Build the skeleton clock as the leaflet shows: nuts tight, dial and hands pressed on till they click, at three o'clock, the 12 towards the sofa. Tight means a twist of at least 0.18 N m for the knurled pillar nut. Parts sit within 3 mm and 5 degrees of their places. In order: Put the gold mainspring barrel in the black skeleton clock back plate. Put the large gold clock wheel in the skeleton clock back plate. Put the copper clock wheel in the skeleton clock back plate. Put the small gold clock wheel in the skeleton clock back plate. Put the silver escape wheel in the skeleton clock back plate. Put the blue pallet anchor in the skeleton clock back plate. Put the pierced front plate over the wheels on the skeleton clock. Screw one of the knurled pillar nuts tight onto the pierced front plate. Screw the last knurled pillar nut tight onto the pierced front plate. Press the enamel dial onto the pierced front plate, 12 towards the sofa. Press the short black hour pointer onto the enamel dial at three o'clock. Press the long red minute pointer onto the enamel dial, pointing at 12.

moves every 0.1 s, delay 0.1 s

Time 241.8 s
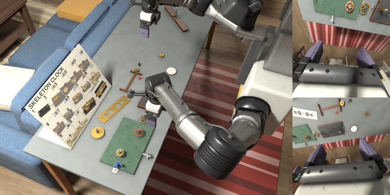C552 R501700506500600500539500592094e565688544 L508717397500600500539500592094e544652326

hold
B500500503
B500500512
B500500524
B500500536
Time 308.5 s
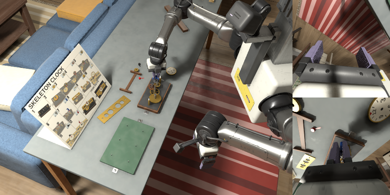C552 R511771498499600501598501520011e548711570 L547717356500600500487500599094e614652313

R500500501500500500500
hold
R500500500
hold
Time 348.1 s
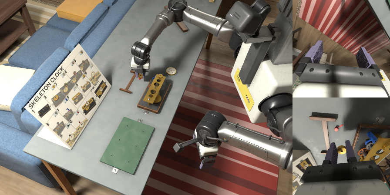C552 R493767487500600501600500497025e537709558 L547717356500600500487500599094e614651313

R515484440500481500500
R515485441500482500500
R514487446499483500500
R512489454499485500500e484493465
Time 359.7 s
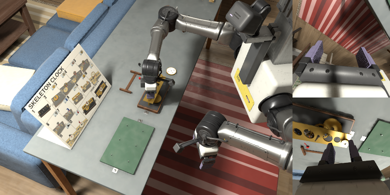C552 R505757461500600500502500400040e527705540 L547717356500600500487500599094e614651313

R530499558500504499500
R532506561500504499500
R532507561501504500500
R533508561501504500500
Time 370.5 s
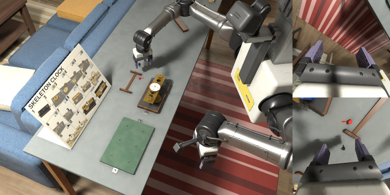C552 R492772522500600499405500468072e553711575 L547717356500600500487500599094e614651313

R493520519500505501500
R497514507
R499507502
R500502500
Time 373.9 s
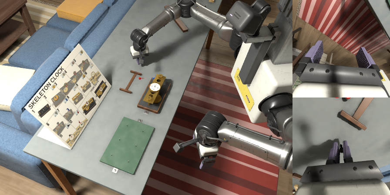C552 R490776527500600501408500462013e554713575 L547717356500600500487500599094e614651313

R510489474500466500500e493492495
R511489472500464500500
R511489472500463500500
R511488472499463500500
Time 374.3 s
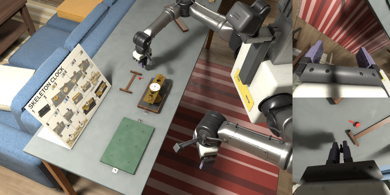C552 R494772517500600501437500422013e551710573 L547717356501600500487500599094e614652313

R511488472499463500500
R511488473500463500500
R511489472500463500500
R511489472500464500500e489493489
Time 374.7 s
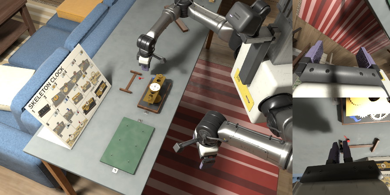C552 R499767505499600500486500401013e547709569 L547717356500600500487500599094e614652313

R511489472500464500500e489492489
R511488473500463500500e489493488
R511489472500463499500e488495487
R511489472500464500500e488494486
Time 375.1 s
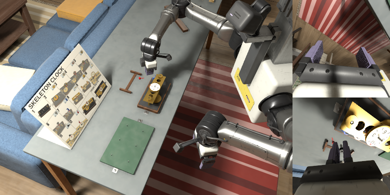C552 R503762493499600500539500408013e542706564 L547717356500600500487500599094e614652313

R511489471500463500500
R512491472500463500500
R511493473500465500500
R509499478500472500500
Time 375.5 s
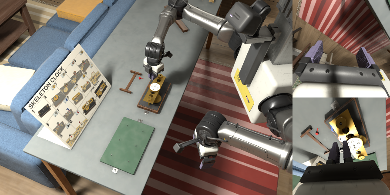C552 R508758482499600500580500441013e537704557 L547717356500600500487500599094e614652313

R507504484500480499500
R504504492499489499500
R501502497
hold
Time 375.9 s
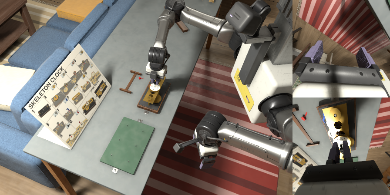C552 R511759476500600499593499463013e535705554 L547717356500600500487500599094e614652313

hold
R500502500501501501500
R500505501
R500507500
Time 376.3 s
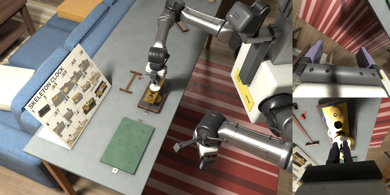C552 R511759476500600500593500462013e535706554 L547717356500600500487500599094e614652313

R500507500
R500508500
R500510500
R500510500
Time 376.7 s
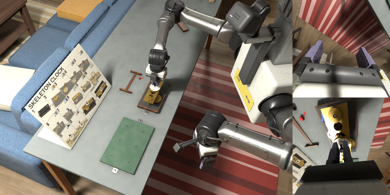C552 R511763476500600500593500462013e535707554 L547717356500600500487500599094e614652313

R500509500
R500506500
hold
hold
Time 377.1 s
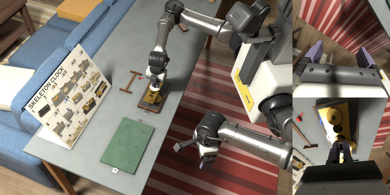C552 R511765476499600499593500462013e534708554 L547717356500600500487500599094e614652313

R500501500501500500500
R500500500
hold
R500499500
hold
hold
R500500500
R500501500
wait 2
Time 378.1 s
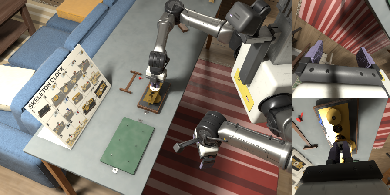C552 R511765476499600500593501462013e534708553 L547717356500600500487500599094e614652313

R500501500500500500515
hold
hold
hold
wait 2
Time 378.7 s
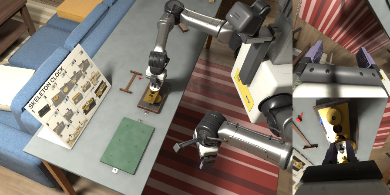C552 R511765476499600500593501462028e534708553 L547717356500600500487500599094e614652313

R500495501
R499486501
R496481505500508500500e503486504
R491484511500523500500
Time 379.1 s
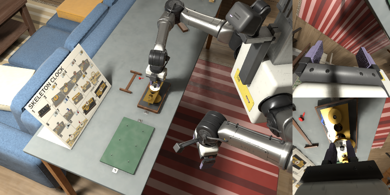C552 R510761477499600500591501459028e535706554 L547717356500600500487500599094e614652313

R487492517500535500500
R486500519500540500500
R486506520500540500500
R486510520500540500500
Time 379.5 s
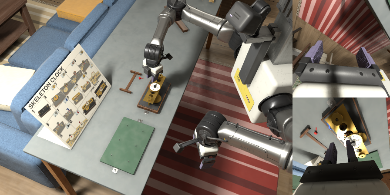C552 R504760484500600500557501418028e538705558 L547717356500600500487500599094e614652313

R486512519500540500500
R486513518500540500500e505505507
R486513518500540501500e505503506
R486514518500540501500e504504505
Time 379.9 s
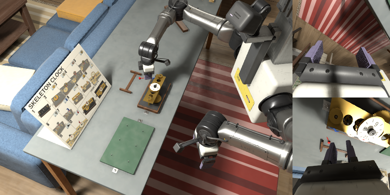C552 R498765492499600500501500400028e540708561 L547717356500600500487500599094e614651313

R487515518500540500500
R488515517500540500500
R488516516500540500500
R489518515500540501500
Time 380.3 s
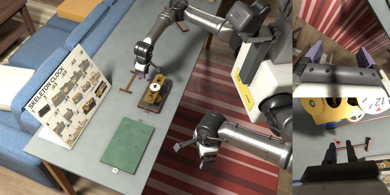C552 R493771499500600501446500416028e542711563 L547717356500600500487500599094e614651313

R491519512500536501500
R494519508500528500500
R497514504500517500500e500503500
R499507502500508500500
